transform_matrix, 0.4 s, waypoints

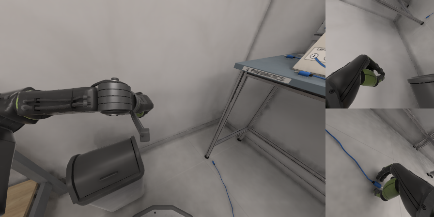R 98 -441 17, 0 0 -100, 12 -99 0, 28, tips 15 25 124, 24 68 125, 6 68 125, -10 40 66, -21 39 60. L 450 99 696, 40 41 -82, -71 71 0, 0, tips 16 -42 124, 22 -50 125, 7 -45 63, -10 -43 56, -22 -42 51. Base. Head 0 37. Camera 106 -1 990, 80 0 -60, 0 -100 0
right matrix: 0.993 0.116 0.000 0.098 0.116 -0.993 0.003 -0.441 0.000 -0.003 -1.000 0.017; gripper: 0.028; thumb: 0.015 0.025 0.124; index: 0.024 0.068 0.125; middle: 0.006 0.068 0.125; ring: -0.010 0.040 0.066; little: -0.021 0.039 0.060
left matrix: -0.580 -0.708 0.403 0.450 -0.579 0.706 0.407 0.099 -0.573 0.003 -0.820 0.696; gripper: 0.000; thumb: 0.016 -0.042 0.124; index: 0.022 -0.050 0.125; middle: 0.007 -0.045 0.063; ring: -0.010 -0.043 0.056; little: -0.022 -0.042 0.051
base: 0.000 0.000 0.000
head: 0.000 0.649

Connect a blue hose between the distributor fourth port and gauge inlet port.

right matrix: 0.993 0.115 0.000 0.098 0.115 -0.993 0.002 -0.441 0.000 -0.002 -1.000 0.015; middle: 0.006 0.069 0.125; little: -0.021 0.039 0.059
left matrix: -0.581 -0.708 0.401 0.450 -0.579 0.706 0.407 0.099 -0.572 0.004 -0.820 0.696; thumb: 0.016 -0.056 0.119; index: 0.020 -0.036 0.119; middle: 0.006 -0.045 0.063; ring: -0.010 -0.044 0.055; little: -0.021 -0.042 0.051
